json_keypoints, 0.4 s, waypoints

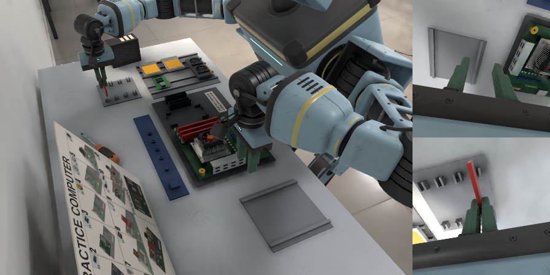R 589 -390 58, 0 0 -100, 100 1 0, 5. L 361 254 162, 0 -1 -100, 1 -100 1, 39. Base. Camera 659 735 732, -29 -69 -66, -92 40 -2
{"right": {"points": [588.5, -389.6, 178.5, 576.6, -389.9, 58.4, 601.2, -389.8, 58.5]}, "left": {"points": [361.1, 254.4, 282.1, 360.7, 224.2, 162.3, 360.3, 283.1, 161.9]}, "base": [0.0, 0.0, 0.000]}

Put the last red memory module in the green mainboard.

{"right": {"points": [573.1, -365.6, 199.4, 561.7, -366.9, 79.4, 585.9, -365.2, 79.5]}, "left": {"points": [360.7, 254.4, 282.2, 360.4, 224.2, 162.4, 360.0, 283.0, 162.0]}}
